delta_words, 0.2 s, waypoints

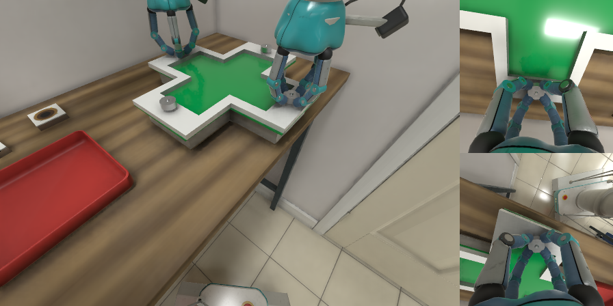R 99 175 274, 0 100 -1, -87 0 -49, 18, tips 0 -16 122, 17 0 122, 0 16 122, -15 0 121. L -115 174 454, 1 100 0, 23 0 -97, 18, tips 0 16 122, 16 0 122, 0 -15 122, -15 0 121. Base. Head 5 49. Camera 241, 0 76 65, 100 0 0

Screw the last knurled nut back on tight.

R left 27 up 2 away 2 cw 1 close 15t500526482i466500473m500466473r531500475 L left 29 up 1 away 1 cw 1 close 15t500473481i463500468m500537468r536500469 B500500500
